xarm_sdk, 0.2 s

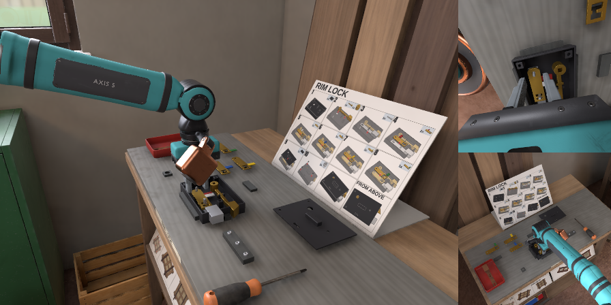R 684 -1 57, 0 0 -100, 100 3 0, 34. Camera 464 -708 478, 37 84 -41, 92 -40 0
arm.set_servo_cartesian([684.2, -0.7, 56.8, 179.9, 0.1, 91.9])
arm.set_gripper_position(264)

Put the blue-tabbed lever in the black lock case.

arm.set_servo_cartesian([692.1, 10.3, 75.6, 180.0, 0.1, 91.9])
arm.set_gripper_position(285)
